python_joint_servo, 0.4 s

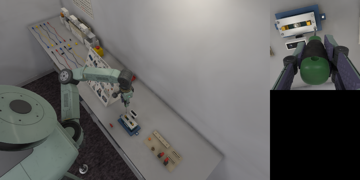R joints -59 112 64 114 59 103 134, 601 -34 232, 0 0 -100, 31 95 0, 30. Torso joints 612. Base. Camera 232 -424 1094, 45 39 -81, 68 -73 3
arm.servo_j([-1.025, 1.952, 1.110, 1.990, 1.021, 1.802, 2.337])
arm.gripper.move(0.030)
torso.move(0.612)
base.move(0.000, 0.000, 0.000)

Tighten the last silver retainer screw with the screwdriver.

arm.servo_j([-1.062, 2.020, 1.144, 1.991, 0.979, 1.737, 1.502])
arm.gripper.move(0.000)
